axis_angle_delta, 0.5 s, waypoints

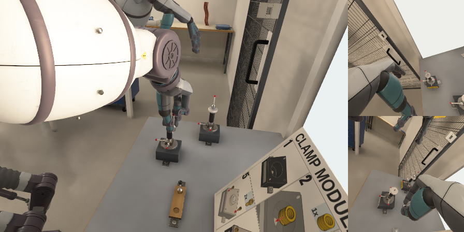R 703 -239 187, 0 0 -100, 74 68 0, 0, tips 22 44 153, 24 73 155, 9 56 79. L 774 14 335, 0 0 -100, -100 0 0, 119, tips 21 14 152, 30 -130 154, 6 -130 154. Base. Camera 582 -694 496, 22 83 -52, 97 -24 3

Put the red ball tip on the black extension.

right position: 0.8 5.3 0.0; rotation: 0.02 -0.01 1.00 18.3; gripper: 0.0; thumb: 0.1 0.8 -0.2; index: 0.1 -0.9 -0.3; middle: 0.0 0.0 0.0
left position: 0.0 0.0 0.0
base: 0.0 0.0 0.0
